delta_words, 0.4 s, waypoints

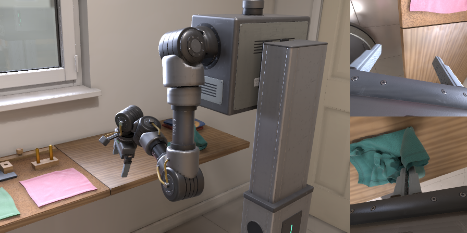R 82 564 1675, 11 98 15, 79 -18 58, 5. L -185 586 1251, -21 93 31, -38 -37 85, 107. Base. Camera 697, 1 31 95, 100 -3 0

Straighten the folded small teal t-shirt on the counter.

R right 87 down 23 away 63 tipnear 6 tipleft 6 open 1 L right 0 B500500500
